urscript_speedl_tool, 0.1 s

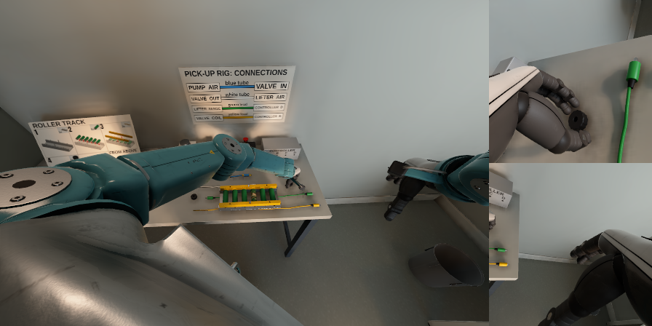R 336 321 200, 0 100 0, 57 0 82, 96, tips 15 -12 123, 21 106 124, 4 106 125. L 223 650 473, 0 100 0, -61 0 -79, 37, tips 15 -21 124, 24 -73 126, 7 -72 125. Base. Head 35 47. Camera 668, 0 73 68, 100 0 0

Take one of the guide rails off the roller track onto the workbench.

speedl(in_tool([0.000, 0.000, 0.000, 0.00, 0.00, 0.00]), a=5) # right
rq_move(0) # right
set_thumb([0.000, 0.000, 0.000]) # right
set_index([0.000, 0.000, 0.000]) # right
set_middle([0.000, 0.000, 0.000]) # right
speedl(in_tool([0.000, 0.000, -0.075, 0.00, 0.00, 0.00]), a=5) # left
rq_move(155) # left
set_thumb([0.000, 0.000, 0.000]) # left
set_index([0.000, 0.000, 0.000]) # left
set_middle([0.000, 0.000, 0.000]) # left
set_base([0.000, 0.000, 0.00])
set_head([0.00, 0.00])
